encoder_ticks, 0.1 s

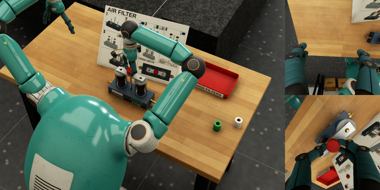R joints 141 46 -72 104 118 -97 42, 395 6 1021, 0 0 -100, 65 76 0, 25, tips 0 -21 144, 12 22 146, -12 21 146. L joints 37 137 8 94 -44 100 -71, 401 390 1106, 0 0 -100, 0 -100 0, 126, tips 0 75 145, 12 -74 147, -12 -74 147. Torso joints 354. Base. Camera -653 -660 2337, 55 32 -77, 50 -86 0
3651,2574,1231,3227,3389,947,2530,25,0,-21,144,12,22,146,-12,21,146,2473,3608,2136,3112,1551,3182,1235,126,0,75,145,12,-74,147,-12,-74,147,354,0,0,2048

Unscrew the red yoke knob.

3614,2559,1282,3222,3365,909,2200,10,0,15,124,12,-9,132,-12,-10,132,2474,3607,2134,3114,1551,3181,1235,126,0,75,145,12,-74,147,-12,-74,147,355,0,0,2048
